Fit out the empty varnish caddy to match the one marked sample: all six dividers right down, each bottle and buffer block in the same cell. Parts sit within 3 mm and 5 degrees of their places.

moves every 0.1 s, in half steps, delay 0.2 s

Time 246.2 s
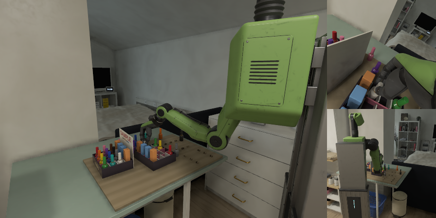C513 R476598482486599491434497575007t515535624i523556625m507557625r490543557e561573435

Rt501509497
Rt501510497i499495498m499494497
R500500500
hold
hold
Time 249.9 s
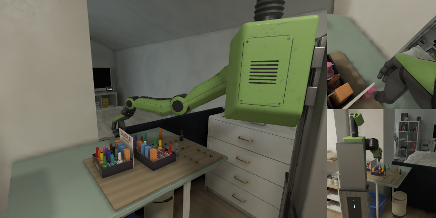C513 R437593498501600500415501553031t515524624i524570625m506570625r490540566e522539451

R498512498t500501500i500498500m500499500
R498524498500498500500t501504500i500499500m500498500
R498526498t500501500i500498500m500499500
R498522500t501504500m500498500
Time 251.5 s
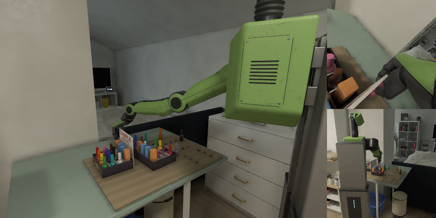C513 R436601498501600500415500552008t515536624i524558625m506559625r490540565e520536452

Ri499495498m500495498r500500497
R500494498502500502500t501509497i499494498r500500497
R500486498502500504500r500500497
R504472498503500506500r500500497
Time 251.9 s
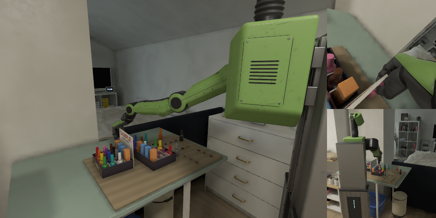C513 R436600498500600501415499552007t515537624i524558625m507558625r490540561e521537452

R506456499505500508500r500501497
R516446501505502508500
R524438504505502507500i499495498r500501498
R536440503508502505500
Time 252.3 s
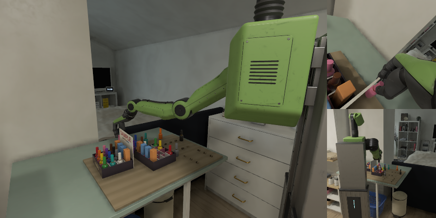C513 R439590498494600505415492553007t515537624i524557625m507558625r490541558e526546449

R548448500508502505500r500501498
R565460496506502501500
R577470491506504497500
R588484482505502494500
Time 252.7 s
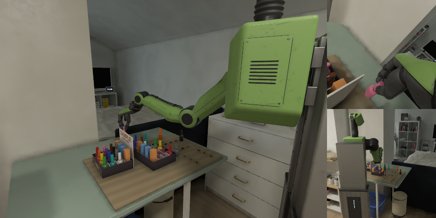C513 R448580498491599510416488553007t515537624i524557625m507558625r490542556e535555447

R595494474505502494500
R597500466503502494500
R594502456501502494500
R589502446501500494500
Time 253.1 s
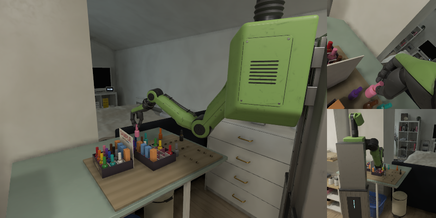C513 R469578493495599513417488554007t515537624i524557625m507558625r490542556e550566444

R584502437498498496500
R578502431496498498500
R573504426492500497500
R569510426490500497500
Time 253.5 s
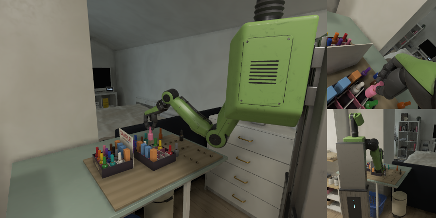C513 R490578478497599512416491554007t515537624i524557625m507558625r490542556e565574436

R560518431490500499500
R545530450490502499500
R527538468490504497500
R511536485492504495500
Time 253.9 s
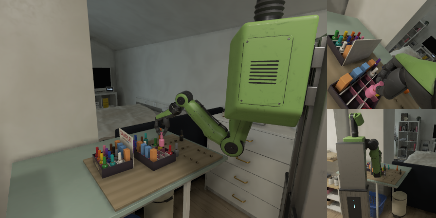C513 R501582465497600506417494555007t515537624i524557625m507558625r490542556e577578426

R500530496494502497500
R498518500
hold
R500498500500500500500
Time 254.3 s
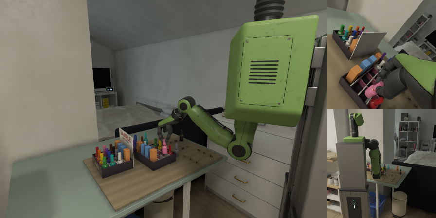C513 R503588463499600502418498557007t515537624i524557625m507558625r490542556e580578423

R500498500
hold
hold
R498502498
R498506498
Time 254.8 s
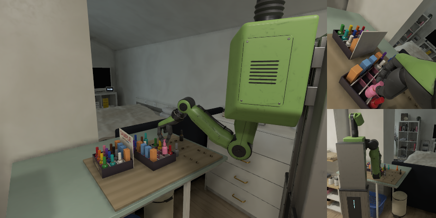C513 R503588463499600502418498557007t515537624i524557625m507558625r490542556e580578423

R498514498
R500520500498502502500
R502522500
R502522500
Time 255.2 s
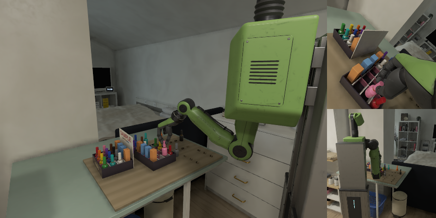C513 R502591463499600502418498557007t515537624i524557625m507558625r490542556e581578422

R500520500500502502500
R500520502
R502520500
R502516500
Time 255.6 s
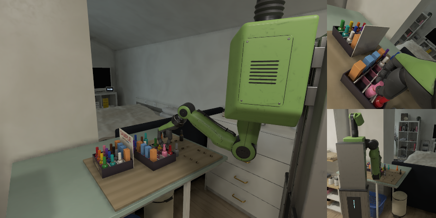C513 R503596463498600501419497558007t515537624i524557625m507558625r490542556e584578421

R500510500
hold
hold
R500500498
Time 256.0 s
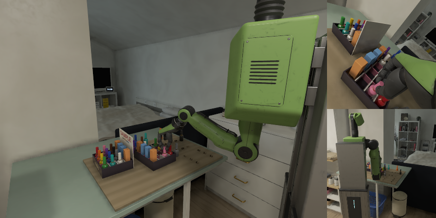C513 R503598463498600501419497558006t515537624i524557625m507558625r490542556e585578420

hold
hold
R500502498
hold
hold
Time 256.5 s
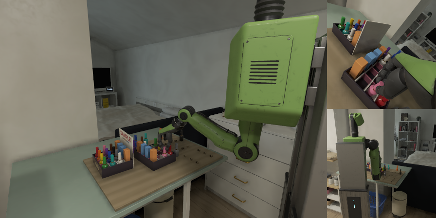C513 R503598463497600501419497558006t515537624i524557625m507558625r490542556e585578420

hold
R498502500t501505499i499498500m500498500
Rt500499500i500499500m500499500
Rt500498500i500501500m500502500
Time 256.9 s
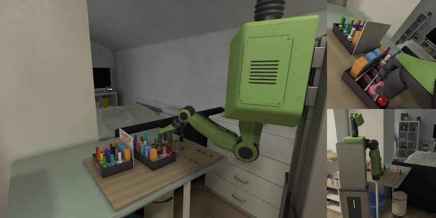C513 R503598463497600501419497558007t515536624i524558625m507558625r490542556e585578420

Rt500497500i500503500m500503500
Rt500497500i500505500m500505500
Rt500496500i500506500m500505500r500499502
R500500500500500500500t500496500r500499505
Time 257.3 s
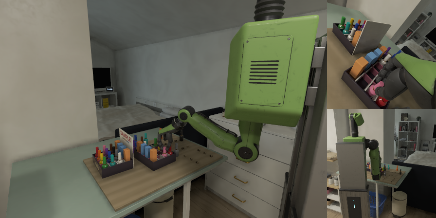C513 R503599463498600501419497558013t515533624i524560625m507561625r490542556e585578420

Rr500498506
Rt500498500r500499506
Ri500501500r500499505
R500496500498504502500
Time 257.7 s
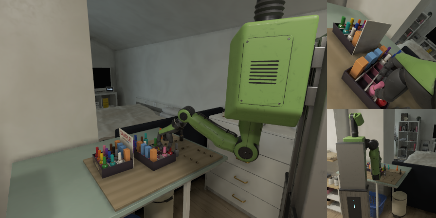C513 R503599463498600501419497558021t515529624i524564625m507565625r490540563e585578420

R502490500496508504500r500500502
R507482507495514506500
R515474517493522505500
R529476533494526501500t500495500i500505500m500505500
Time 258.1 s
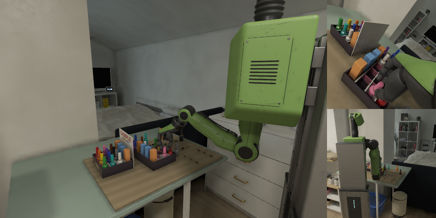C513 R503597464495600499422497563021t515529624i524565625m507565625r490540565e586578421

R548488552498528496500
R555496563503528492500
R553498561505524490500
R542498548505518492500
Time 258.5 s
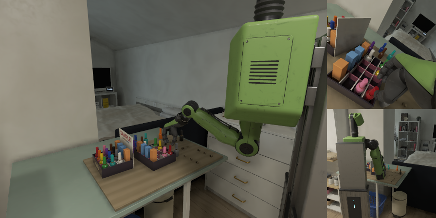C513 R514593475497600499439499579031t515524624i524570625m507569625r490540566e593576432

R529498533505514494500
R516498520502508496500
R507498509
hold
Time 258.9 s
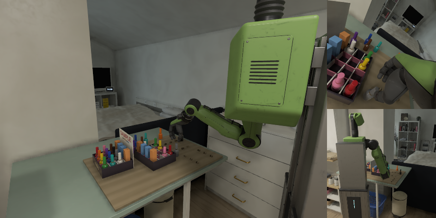C513 R519593481500600501446499584031t515524624i524570625m507570625r490540566e598573440

hold
hold
R498510500t500502500i500499500
R498522500498498500500t501506500i499497500m499498500r500500499
R498526498t500501500i499500500m499500500r500500501
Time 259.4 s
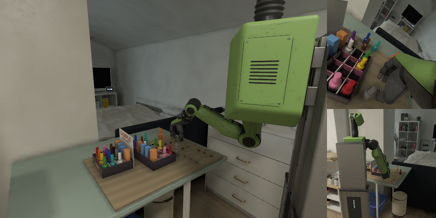C513 R519593482501600501446499584031t515524624i524570625m507570625r490540566e598573440

R498524498500498500500t500504500i499498500m500497500r500500499
R500520500500498500500t500497500i501500500m500500501r500500501
R500516500500498500500t500502500i501497500m500497500
R500512500t500509500i501489500m500490500
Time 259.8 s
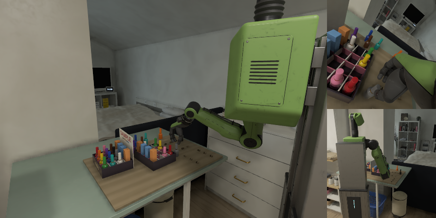C513 R519599482501600500445500583026t515528624i523568625m506568625r490540565e599573438

R500508498t500508500i500491500m500491500
Rt500503499i499498499m500498499r500500499
R498502500t500500501i499497500m500498500r499500500
Rt500502500i500497500m500497500
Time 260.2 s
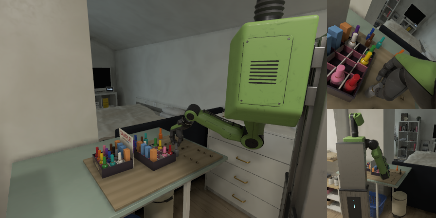C513 R519601481501600500444501583011t515534624i524559625m506560625r490540566e600574438

R500500500t500502501i500497501m500496501r500500501
Rt500501500i500499500m500499500r501500500
Rt500505498i499498499m500499498r501500499
Rt501508497i499497498m500498498r500500497
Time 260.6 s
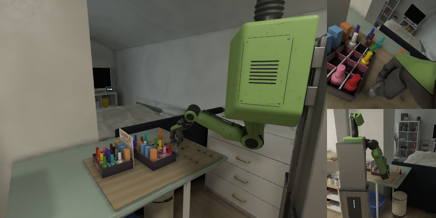C513 R519601482501600500444501583010t515534625i524558626m506558626r490540566e600574438

Rt500505498i500499499m500499499
R498496500t500505498i500498499m500497499r500500497
R498486498502496498500t500505499i500497499r500500497
R494472497502494496500
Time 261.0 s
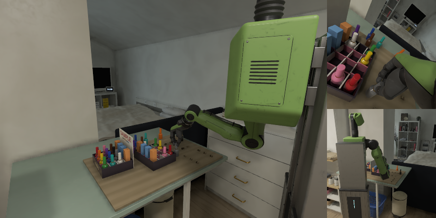C513 R519601482501600500444501583008t515536624i524558625m506559625r490540563e600574438

R478458496504492498500t500506499r500500497
R458446494504492504500r500501497
R441442485501492510500t500507498i499497499m500496499
R426444477497490516500i499496499r500501497
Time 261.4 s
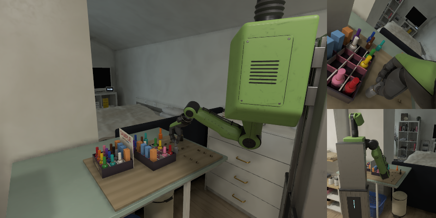C513 R516594481501600502440499580007t515536624i524557625m506559625r490540560e593574439

R414454474495490516500m500495498r500501498
R408468476493488513500t500508498r500501498
R407484480493486507500r500501499
R415496486494486503500t500509497i499496499r500501499
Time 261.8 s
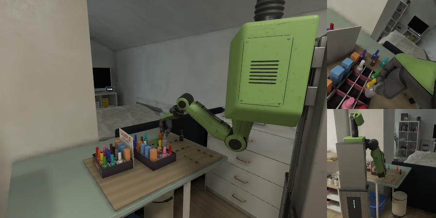C513 R499583476491600499435495576007t515536624i524557625m506558625r490542557e574576435

R441514491494486495500
R468528495497486490500t501510497m499495498
R488528499499490490500i499495498
R498520500499494492500
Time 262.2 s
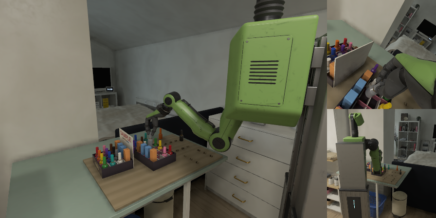C513 R483584474492600494427499568007t515536624i523557625m507558625r490543556e561574433

R500510500
hold
hold
hold
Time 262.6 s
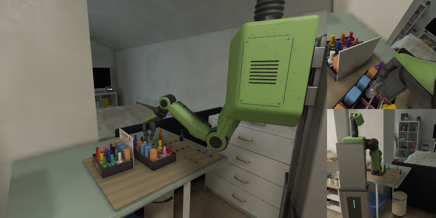C513 R482588474498600493424503565006t515536624i523557625m506558625r490543556e560573433

R502502500502498500500
R504508502502496498500
R502514502504496498500
R500518500504494498500
R498520496504492498500
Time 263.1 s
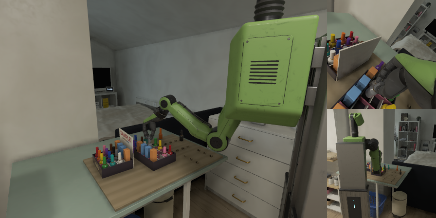C513 R483589474498600494423502564006t515536624i523557625m506558625r490543556e561574432

R498522496504492498500t500509497i499496499
R498522498504492498500
R498520498504492500500
R500520496504494500500
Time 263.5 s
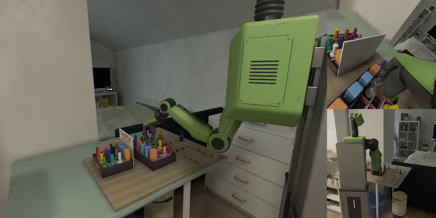C513 R482594474500600498419501559006t515537624i523557625m506558625r490543556e562574431

R500518496502494500500
hold
R500502500
R500500500500500500500
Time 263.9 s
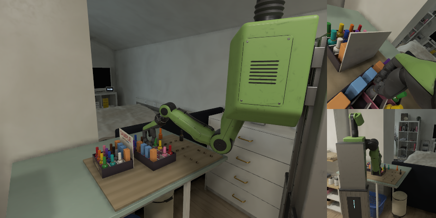C513 R482598473500600500417500556006t515537624i523557625m506558625r490543556e564575429

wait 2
R500500498502500502500
R502500498504500504500
R502502498
R500502500t499509497
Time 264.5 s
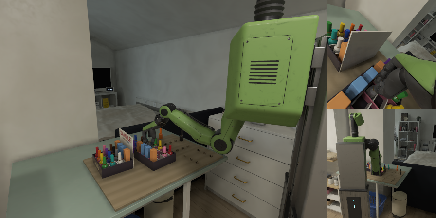C513 R482598473499600500417499556006t515537624i523557625m506558625r490543556e565575429

hold
hold
R500502500
hold
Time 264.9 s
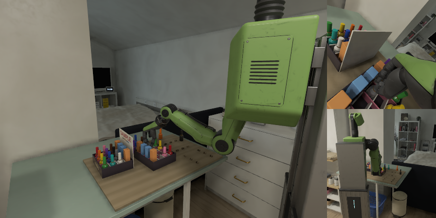C513 R483598473498600501417498556006t515537624i523557625m506558625r490543556e565575428

hold
hold
R500504500
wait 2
R498504500t500507498i500497499m500496499
Rt500502499i500499499m500499499
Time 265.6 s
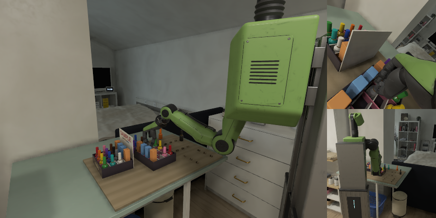C513 R483598473498600501417498556006t515537624i523557625m506558625r490543556e565575429

Rt500499500i500501500m500501500
Rt500498500i500503500m500502500
Rt500497500i500504500m500504500
Rt500496500i500505500m500505500
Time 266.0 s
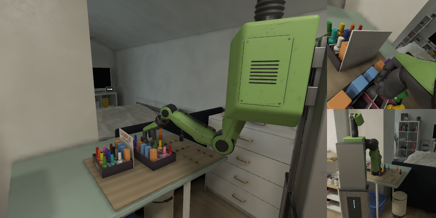C513 R482598473498600501417498556008t515535624i523557625m506559625r490543556e565575429

Rt500495500i500506500m500506500r500498504
Rr500497506
Rr500498508
Rm501501500
